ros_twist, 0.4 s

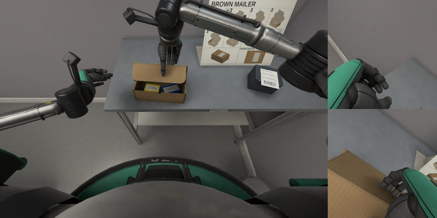R 473 -2 178, -25 5 -97, 96 -12 -25, 67, tips 15 7 125, 21 87 126, 4 90 125, -13 84 121, -26 80 111. L 460 231 154, 73 -46 -51, -49 -87 9, 14, tips 15 -32 124, 21 -61 125, 4 -61 125, -12 -61 122, -28 -64 109. Base. Head 0 57. Camera 91 0 514, 50 0 -87, 0 -100 0

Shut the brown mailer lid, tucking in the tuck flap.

right_twist: {linear: {x: -0.016, y: 0.016, z: -0.030}, angular: {x: -0.08, y: -0.55, z: 0.11}}
right_gripper: {position: 0.058}
right_thumb: {thumb_x: 0.001, thumb_y: 0.016, thumb_z: 0.000}
right_index: {index_x: 0.000, index_y: -0.009, index_z: 0.000}
right_middle: {middle_x: 0.000, middle_y: 0.000, middle_z: 0.000}
right_ring: {ring_x: 0.000, ring_y: 0.000, ring_z: 0.000}
right_little: {little_x: -0.001, little_y: 0.011, little_z: -0.003}
left_twist: {linear: {x: 0.000, y: 0.000, z: 0.000}, angular: {x: 0.00, y: 0.00, z: 0.00}}
left_gripper: {position: 0.014}
left_thumb: {thumb_x: 0.000, thumb_y: 0.000, thumb_z: 0.000}
left_index: {index_x: 0.000, index_y: 0.000, index_z: 0.000}
left_middle: {middle_x: 0.000, middle_y: 0.000, middle_z: 0.000}
left_ring: {ring_x: 0.000, ring_y: 0.000, ring_z: 0.000}
left_little: {little_x: 0.000, little_y: 0.000, little_z: 0.000}
cmd_vel: {linear: {x: 0.000, y: 0.000}, angular: {z: 0.000}}
head: {pan: 0.00, tilt: 0.00}
